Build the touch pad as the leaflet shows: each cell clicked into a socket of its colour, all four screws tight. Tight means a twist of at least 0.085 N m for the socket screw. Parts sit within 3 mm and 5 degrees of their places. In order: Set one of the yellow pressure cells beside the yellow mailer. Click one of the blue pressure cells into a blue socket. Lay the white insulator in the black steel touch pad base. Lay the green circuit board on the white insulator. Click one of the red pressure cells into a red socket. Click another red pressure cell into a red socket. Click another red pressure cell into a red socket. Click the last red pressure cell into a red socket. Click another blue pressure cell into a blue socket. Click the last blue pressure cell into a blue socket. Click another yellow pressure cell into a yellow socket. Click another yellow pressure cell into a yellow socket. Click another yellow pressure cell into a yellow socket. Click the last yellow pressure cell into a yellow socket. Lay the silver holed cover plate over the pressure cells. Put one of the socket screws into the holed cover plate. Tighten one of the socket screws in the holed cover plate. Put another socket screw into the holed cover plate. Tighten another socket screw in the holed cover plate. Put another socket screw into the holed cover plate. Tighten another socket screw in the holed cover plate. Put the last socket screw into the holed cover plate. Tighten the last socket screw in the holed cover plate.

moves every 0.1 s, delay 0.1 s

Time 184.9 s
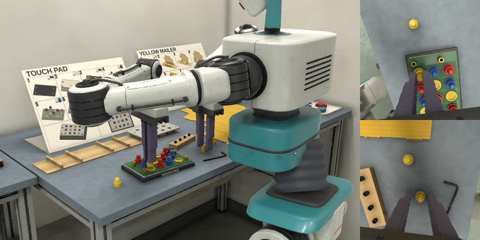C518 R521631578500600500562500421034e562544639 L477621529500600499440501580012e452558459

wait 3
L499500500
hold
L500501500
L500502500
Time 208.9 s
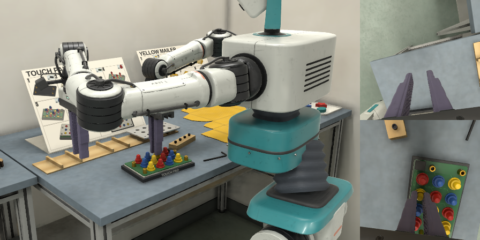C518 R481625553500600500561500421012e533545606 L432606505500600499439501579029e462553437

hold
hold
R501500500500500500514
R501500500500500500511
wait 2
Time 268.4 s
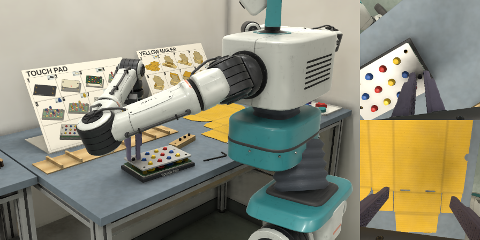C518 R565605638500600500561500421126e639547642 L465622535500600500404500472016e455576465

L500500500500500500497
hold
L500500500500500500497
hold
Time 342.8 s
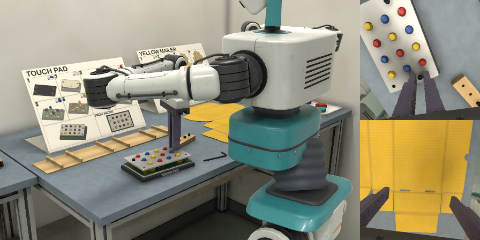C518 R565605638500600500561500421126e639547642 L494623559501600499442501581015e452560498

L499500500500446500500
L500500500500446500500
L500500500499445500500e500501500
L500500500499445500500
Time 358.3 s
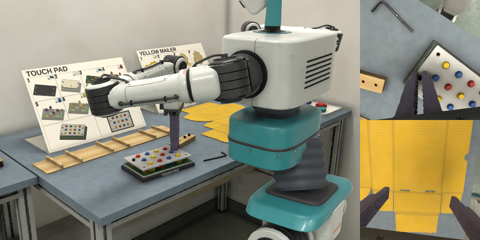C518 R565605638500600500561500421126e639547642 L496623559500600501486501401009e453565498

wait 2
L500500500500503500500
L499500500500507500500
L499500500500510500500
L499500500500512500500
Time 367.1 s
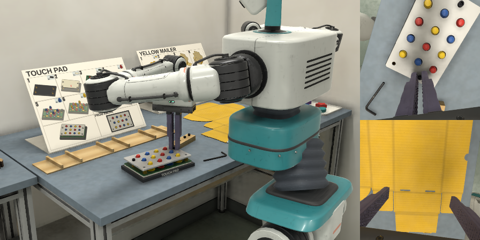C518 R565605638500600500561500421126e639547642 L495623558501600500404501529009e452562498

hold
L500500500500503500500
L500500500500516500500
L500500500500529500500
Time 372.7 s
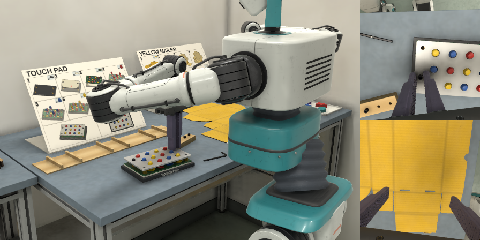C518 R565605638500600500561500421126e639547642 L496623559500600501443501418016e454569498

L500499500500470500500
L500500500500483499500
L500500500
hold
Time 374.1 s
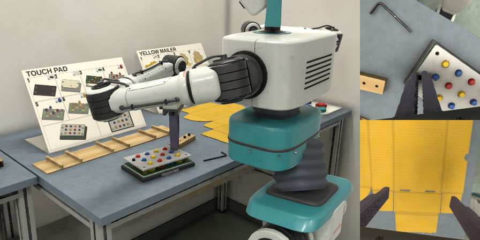C518 R565605638500600500561500421126e639547642 L496623559501600501479501402009e454568498

L500500500500546501500e499492501
L500500500500544501500
L500500500500531500500
R500500500 L500500500500496500500
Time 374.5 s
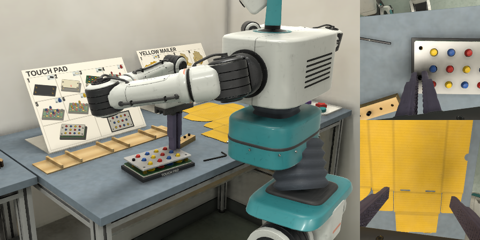C518 R565605638500600500561500421126e639546642 L496623558501600501425501434009e453565498

hold
hold
hold
hold
L500500500500505500500
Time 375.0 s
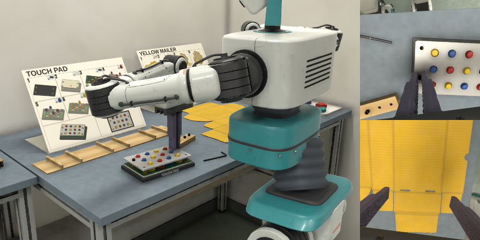C518 R565604638500600500561500421126e639546642 L496623559500600501434501425008e453565498

L500500500500511500500
L500500500500514500500
L500500500500514500500
L500500500500510500500
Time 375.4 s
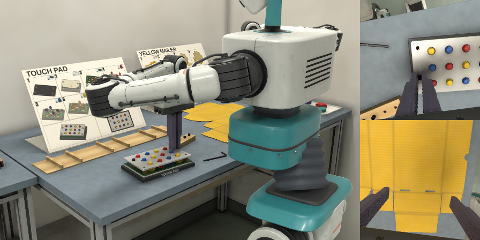C518 R565604638500600500561500421126e639546642 L496623559500600501423501436009e453565498

L500500500500507500500
L500500500500505500500
L500500500500505500500
L500500500500505500500
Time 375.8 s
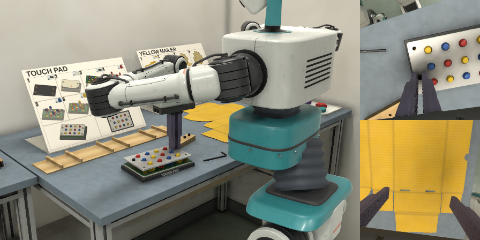C518 R565604638500600500561500421126e639546642 L496623558501600501417501445009e453565498

L500500500500505500500
hold
hold
L500500500500506500500
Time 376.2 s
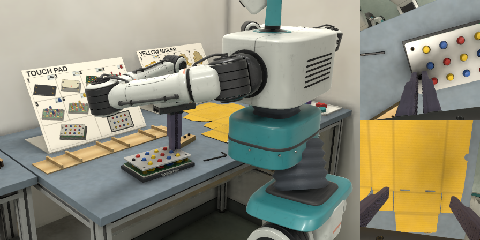C518 R565604638500600500561500421126e639546642 L496623558501600501414501448009e453565498

L500500500500512500500
L500500500500514500500
L500500500500514500500
L500500500500514500500
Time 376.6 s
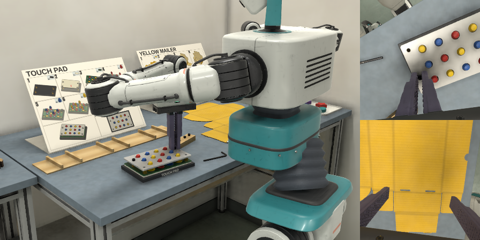C518 R565604638500600500561500421126e639546642 L495623558501600500407501463009e453565498

L500500500500513500500
L500500500500508500500
hold
hold
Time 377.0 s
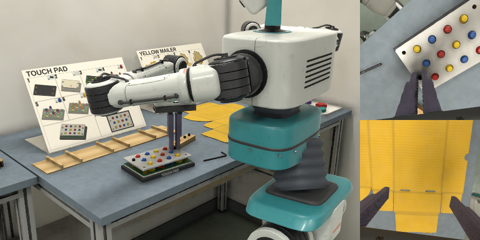C518 R565604638500600500561500421126e639546642 L495623558501600500403501478009e453564498

L500500500500506500500
L500500500500512500500
L500500500500514500500
L500500500500514500500
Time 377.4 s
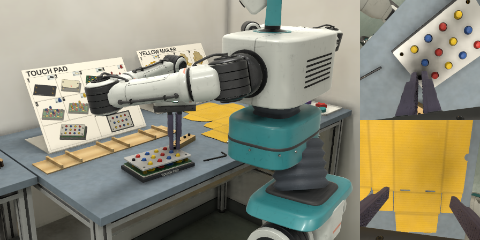C518 R565604638500600500561500421126e639546642 L495623558501600500400501492009e453564498

L500500500500513500500e499495500
L500500500500512500500
L500500500500508500500
hold
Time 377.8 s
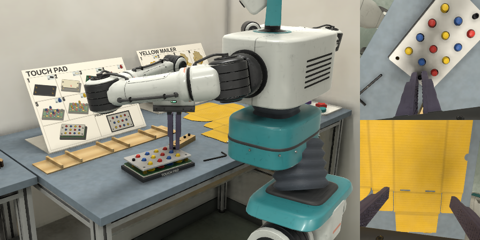C518 R565605638500600500561500421126e639546642 L495623558501600500400501508008e453563498

hold
L500500500500508500500
L500500500500515500500
L500500500500511500500
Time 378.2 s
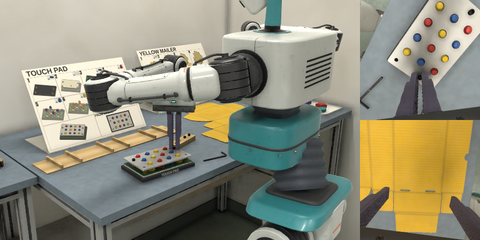C518 R565604638500600500561500421126e639546642 L495623558501600500401501516009e453562498

hold
hold
L500500501500508500500
L500500501500515500500
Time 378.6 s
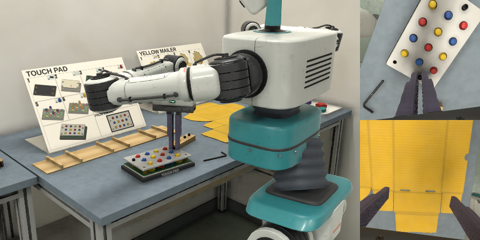C518 R565604638500600500561500421126e639546642 L495623558501600500404501527009e453562498

L500500500500511500500
L500500500
hold
hold
L500500500500508500500
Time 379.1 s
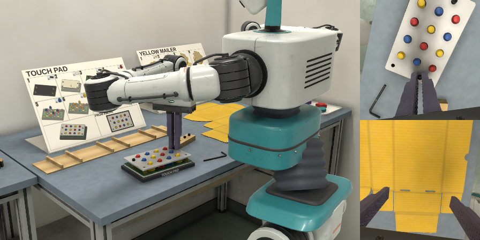C518 R565604638500600500561500421126e639546642 L495623559501600500407501536009e453562498

L500500500500514500500
L500500500500511500500
hold
hold
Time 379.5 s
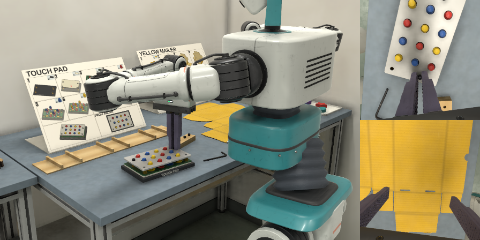C518 R565604638500600500561500421126e639546642 L495623559501600500412501548009e453562498

L500500500500508500500
L500500500500515500500
L500500500500511500500
hold
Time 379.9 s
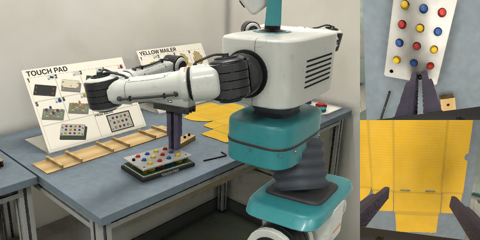C518 R565604638500600500561500421126e639546642 L494623559501600499418501558009e453562498

hold
L500500500500508500500
L500500500500514500500
L500500500500510500500
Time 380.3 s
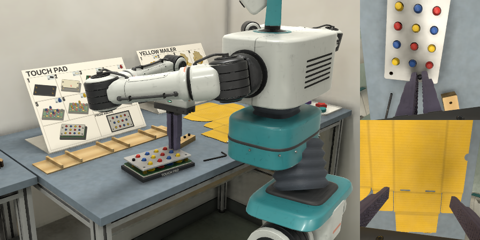C518 R565604638500600500561500421126e639546642 L494623559501600499425501566009e452561498

L500500500500504500500
hold
hold
L500500500500508500500
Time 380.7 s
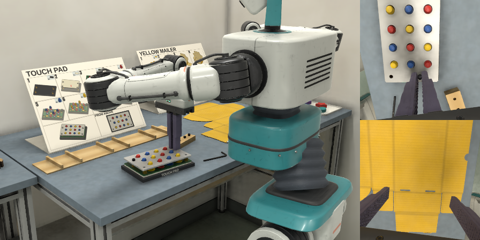C518 R565604638500600500561500421126e639546642 L494623559501600499429501571009e452561498

L500500500500514500500
L500500500500510500500
hold
hold
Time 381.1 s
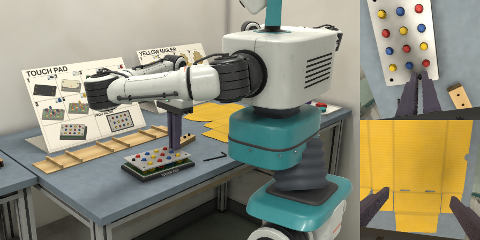C518 R565604638500600500561500421126e639546642 L494623559501600499439501580009e452561498

L500500499500508500500
L500500499500515500500
L500500500500511500500
hold
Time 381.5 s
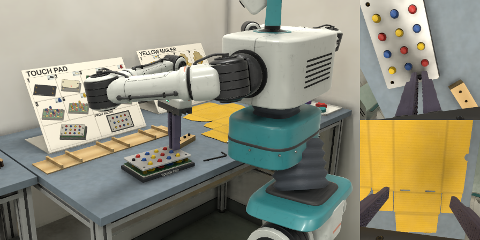C518 R565605638500600500561500421126e639546642 L494623559501600499451501587009e452561498

hold
L500500500500500500515
L500500500500500500506
hold
hold
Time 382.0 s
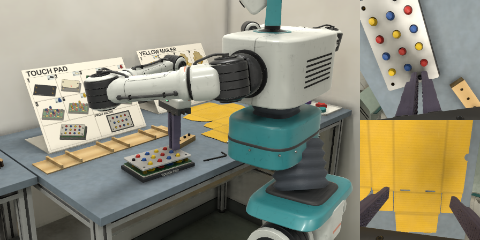C518 R565604638500600500561500421126e639546642 L494623559501600499452501588023e452561498

hold
hold
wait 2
L500498500
L500495500500500500505
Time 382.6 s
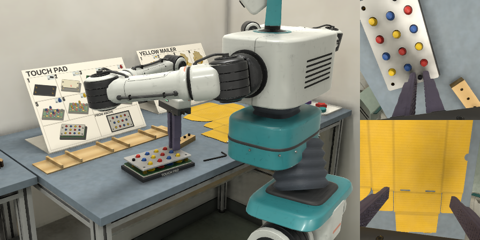C518 R565604638500600500561500421126e639546642 L494622559501600499452501588014e452561498

L501491501
L501488504e500490505
L502487512500498501500
L503489519500496500500
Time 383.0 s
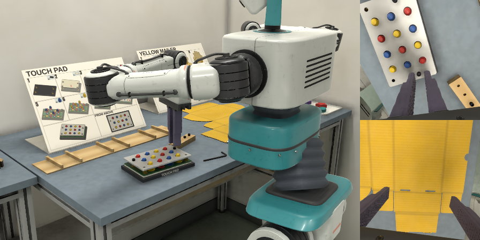C518 R565604638500600500561500421126e639546642 L495618561500600499451501587019e453557501

L505491524500496500500
L506494526500497500503
L506497528501497500500
L506499530501497500500
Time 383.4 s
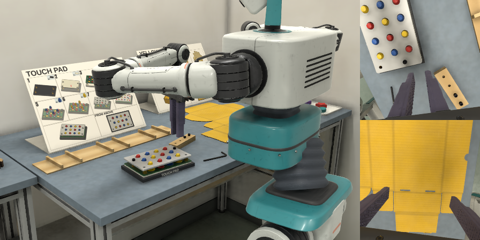C518 R565605638500600500561500421126e639546642 L497615573501600499446501584022e456556511

L506499531
L506500531500497501503
L506500530501496501500
L507501529501497500500
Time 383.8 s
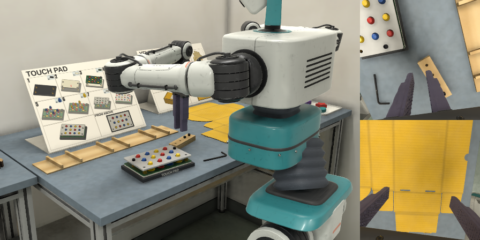C518 R565604638500600500561500421126e639546642 L500615584500600499443501582025e461556520

L506504526501498500500
L505507521501498500500
L504509516
L503510512501499500500
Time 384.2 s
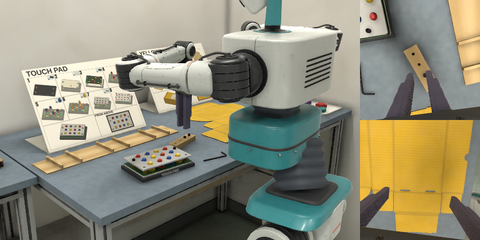C518 R565604638500600500561500421126e639546642 L502617596500600499440501580025e468557530

L501508508
L501505504
L500502502
hold
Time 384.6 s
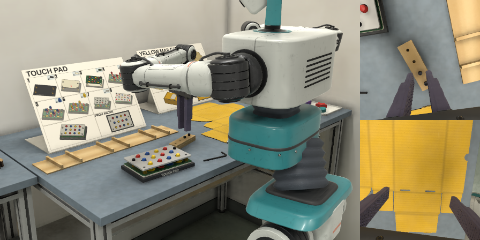C518 R565604638500600500561500421126e639546642 L503620598500600500439501580025e470558531

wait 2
L501501500
L501502500500500500497
L501505499500500500507
L501508499499500500505
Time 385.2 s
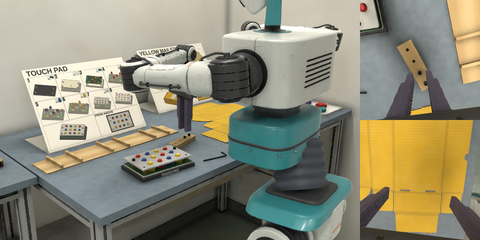C518 R565604638500600500561500421126e639546642 L503620598500600500439500580025e470558531

L500510500
L500510500500500500490
L500510499501499500496
L500509499
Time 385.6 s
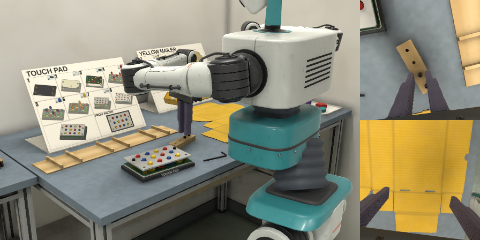C518 R565605638500600500561500421126e639546642 L503624598500600499439501580022e470560532

L500506500500500500500
L500503501e500498501
hold
hold
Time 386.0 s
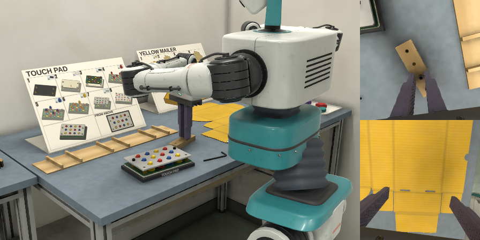C518 R565605638500600500561500421126e639547642 L503627598500600500439500579018e470561531

L500500500
hold
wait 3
L500500501500500500493
hold
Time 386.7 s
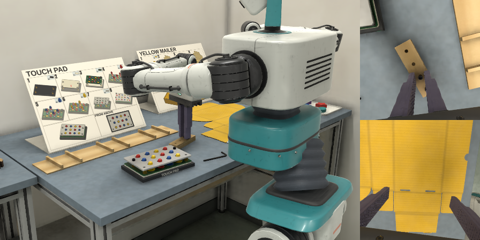C518 R565604638500600500561500421126e639547642 L503627598500600499439501579018e470561531

hold
L500500500500500500494
L500500500500500500496
hold
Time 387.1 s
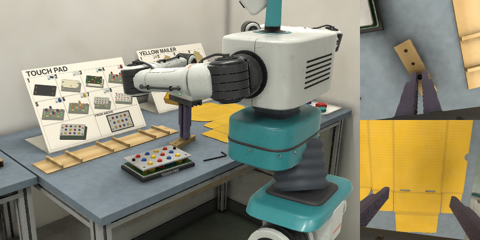C518 R565604638500600500561500421126e639547642 L503627598500600499439501579009e470561531

L500500500500500500497
L500500500500500500497
L500500500500500500497
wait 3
L500498500500499500500
L500495499500497500500
L500491500500494500500
L500488500500490500500
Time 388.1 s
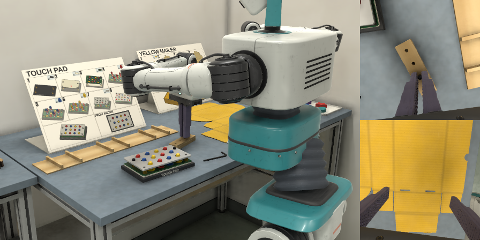C518 R565604638500600500561500421126e639547642 L503626598500600499437501578009e470560531

L501488500500486500500
L500488498500484500500
L500489497500483500500
L500490497500483500500
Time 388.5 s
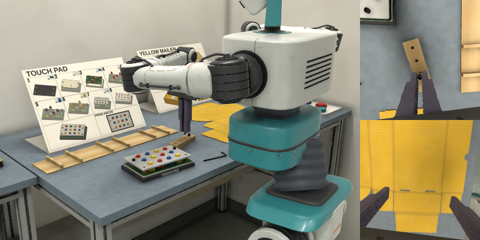C518 R565605638500600500561500421126e639547642 L503621597500600500423501564009e470558531

L500491496500483500500
L500492495500483499500
L500494494500483499500
L500497492499483500500
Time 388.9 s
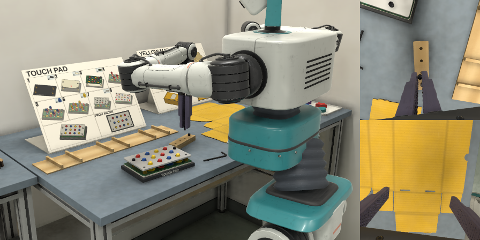C518 R565605638500600500561500421126e639547642 L503617596501600500409501542009e469557530

L500498492499483500500e496497495
L500498492500483500500
L500498492500482500500
L500499491499483500500
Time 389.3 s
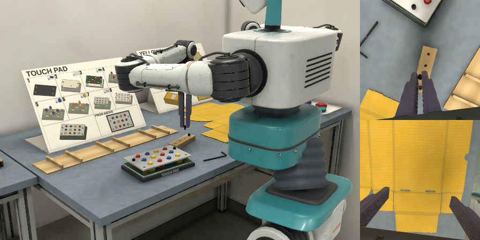C518 R565604638500600500561500421126e639546642 L504616591501600500401501513009e466557527

L500499490499483500500
L501499488500483500500
L500500486500483500500
L500500486500483500500
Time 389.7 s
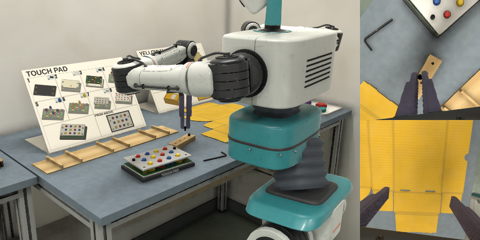C518 R565605638500600500561500421126e639546642 L504615587501600500401501487009e464558524

L500500486500483500500
L500500486500483500500
L500500485499483499500
L500501486499484499500
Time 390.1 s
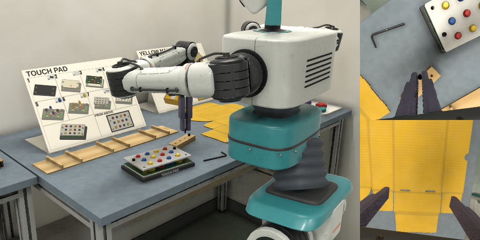C518 R565604638500600500561500421126e639546642 L504615581500600501406501465009e462559521

L500501491500490500500
hold
hold
hold
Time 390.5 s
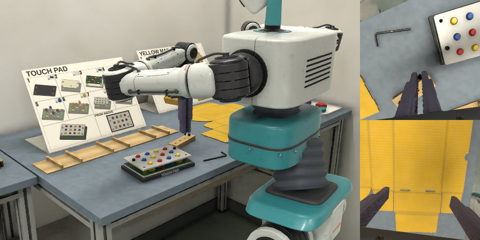C518 R565604638500600500561500421126e639546642 L504615577501600501413501450009e460560518

L500499494499493500500
L500499488500485500500e495498492
L500500485500482500500
L499500486500482500500
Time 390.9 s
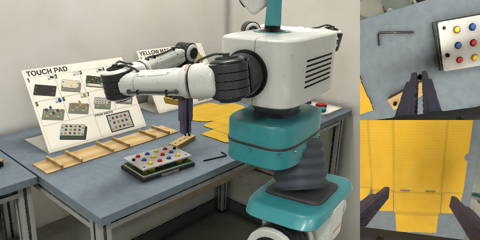C518 R565605638500600500561500421126e639546642 L505615573500600501423501436009e459560515

L500500486500483500500
L500500486500483500500
L500500486500483500500
L500500486499483500500e494494489
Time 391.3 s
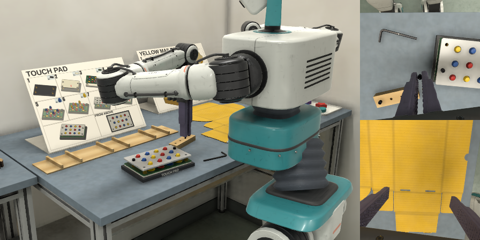C518 R565604638500600500561500421126e639546642 L505615568500600501440501420009e457561512

L500500485499483499500e494487489
L500499486500483500500
L501500486500483500500
L501500486500483500500
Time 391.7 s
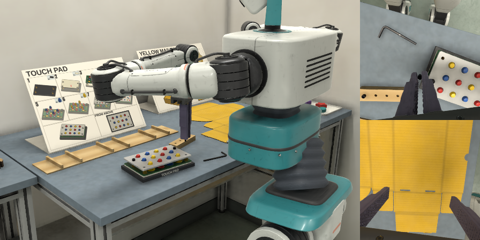C518 R565605638500600500561500421126e639546642 L505615561500600501466501406009e455558506

L500500486499483500500
L500500486499483499500
L500500485500483499500
L500501485500483500500
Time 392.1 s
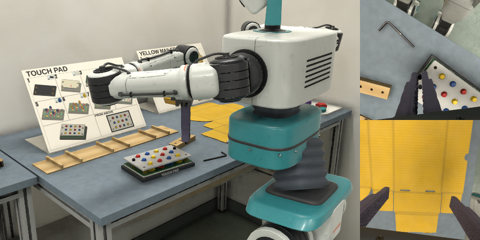C518 R565605638500600500561500421126e639546642 L505615556500600501489501401009e453559503

L500501486499483500500
L500501488499483500500
L500502492500482500500
L500503494500483500500
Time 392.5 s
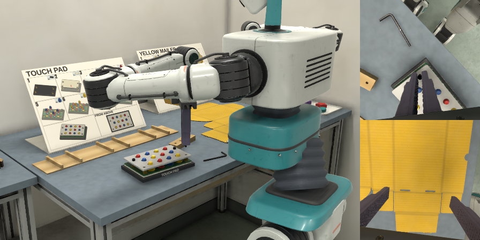C518 R565604638500600500561500421126e639546642 L505616550500600501519501402009e452560497

L500503495500483500500e499499495
L499502495500483500500
L499502496500486500500
L500502497500489500500
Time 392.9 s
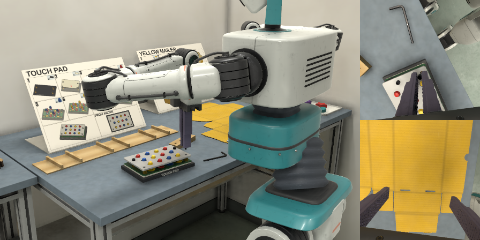C518 R565604638500600500561500421126e639546642 L505617548500600501542501409009e452560495

L500501498500492500500
L500501498500496500500
hold
hold
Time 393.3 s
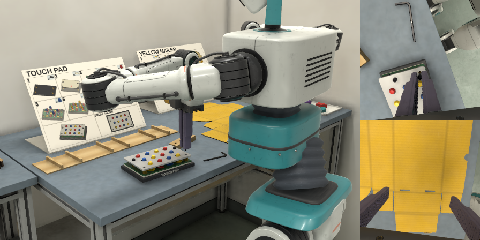C518 R565604638500600500561500421126e639546642 L505617548500600501549501413009e452561494

L500500500500500500500
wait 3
L500501500500501500500
L500502500500503500500
L501502500500503500500
L501501500500502500500
